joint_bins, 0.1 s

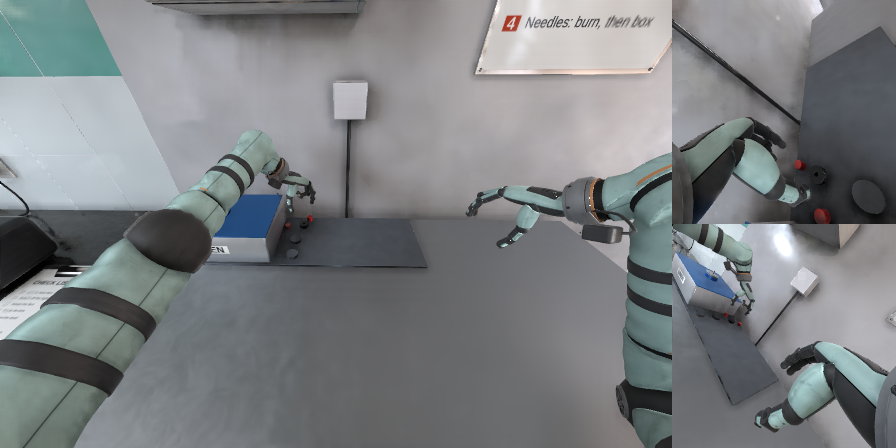R joints 46 45 17 117 107 -120 52, 514 -271 187, 20 26 -94, 86 41 30, 62, tips 13 2 105, 18 77 105, 3 77 105. L joints 97 22 -33 15 99 -83 -18, 731 114 92, 0 0 -100, -66 75 0, 37, tips 13 -5 105, 13 -73 105, 5 -36 62. Torso joints 201. Base. Head 1 27. Camera 181 0 445, 79 2 -61, 2 -100 -1

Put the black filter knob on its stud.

128 128 128 128 128 128 128 196 128 128 128 128 128 128 128 128 128 124 125 138 127 117 131 124 101 128 127 128 128 128 128 128 128 128 128 128 128 128 128 128
